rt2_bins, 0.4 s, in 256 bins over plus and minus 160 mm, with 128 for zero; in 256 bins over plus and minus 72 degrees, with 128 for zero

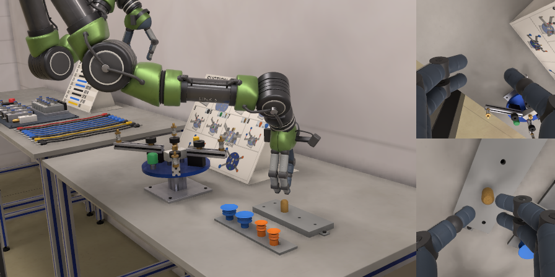R 603 -327 80, 0 0 -100, -71 -71 0, 22, tips 0 -20 145, 12 19 147, -12 19 147. L 429 347 346, 0 0 -100, 81 -58 0, 40, tips 0 29 146, 12 -28 147, -12 -28 147. Base. Camera 76 -1347 490, 31 92 -25, 94 -33 -5

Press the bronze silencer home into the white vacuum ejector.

0 128 128 114 128 128 128 209 128 128 128 128 128 128 128 128 128 128 128 128 128 128 128 173 128 128 128 128 128 128 128 128 128 128 128 128
